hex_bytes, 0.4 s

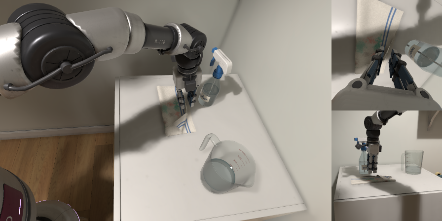R 140 545 459, 18 98 4, 96 -18 21, 22. Camera 1470, 9 80 59, 99 -11 0

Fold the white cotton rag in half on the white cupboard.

7B963C7F07368765E3FFF
